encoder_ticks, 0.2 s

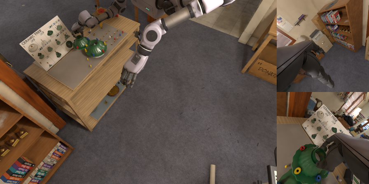R joints -11 24 112 -8 -78 58, 401 -452 1087, 1 -1 -100, 66 -75 1, 27, tips 16 18 124, 23 74 125, 5 45 63, -12 43 56, -28 40 51. L joints -5 128 127 86 -36 54, 488 386 1466, 0 0 -100, -100 0 0, 96, tips 15 12 123, 26 -105 124, 5 -106 125, -16 -106 122, -40 -102 103. Torso joints 802. Base. Camera 793 799 2172, -32 -39 -86, -75 66 -2
1919,2323,3318,1959,1162,2712,27,16,18,124,23,74,125,5,45,63,-12,43,56,-28,40,51,1991,3510,3496,3029,1643,2668,96,15,12,123,26,-105,124,5,-106,125,-16,-106,122,-40,-102,103,802,0,0,2048

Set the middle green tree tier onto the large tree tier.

1862,2307,3376,1930,1150,2730,12,23,62,107,19,31,104,5,45,63,-12,43,56,-28,40,51,1991,3509,3497,3028,1642,2669,96,15,12,123,26,-105,124,5,-106,125,-16,-106,122,-40,-102,103,802,0,0,2048
